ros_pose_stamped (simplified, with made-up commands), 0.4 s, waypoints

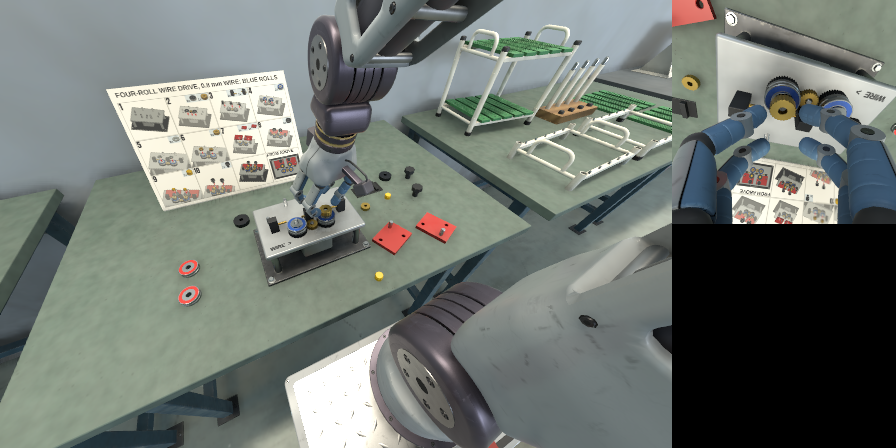R 642 47 139, 27 9 -96, -31 95 0, 29, tips 19 -23 146, 18 22 146, -18 23 146, -18 -23 147. Base. Head -24 48. Camera 316 158 443, 61 -27 -74, -41 -91 0
pose: {position: {x: 0.6420, y: 0.0468, z: 0.1387}, orientation: {x: -0.157, y: 0.977, z: 0.023, w: 0.142}}
gripper: {position: 0.0295}
thumb: {thumb_x: 0.0187, thumb_y: -0.0232, thumb_z: 0.1464}
index: {index_x: 0.0184, index_y: 0.0223, index_z: 0.1461}
middle: {middle_x: -0.0184, middle_y: 0.0226, middle_z: 0.1465}
ring: {ring_x: -0.0184, ring_y: -0.0227, ring_z: 0.1465}
base: {forward: 0.0000, left: 0.0000, turn_left: 0.000}
head: {pan: -0.420, tilt: 0.836}

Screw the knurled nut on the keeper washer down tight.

pose: {position: {x: 0.6364, y: 0.0538, z: 0.1327}, orientation: {x: -0.459, y: 0.877, z: 0.063, w: 0.127}}
thumb: {thumb_x: 0.0185, thumb_y: -0.0236, thumb_z: 0.1464}
index: {index_x: 0.0184, index_y: 0.0214, index_z: 0.1460}
middle: {middle_x: -0.0184, middle_y: 0.0220, middle_z: 0.1467}
ring: {ring_x: -0.0184, ring_y: -0.0225, ring_z: 0.1467}
base: {forward: 0.0000, left: 0.0001, turn_left: -0.001}
head: {pan: -0.423, tilt: 0.836}
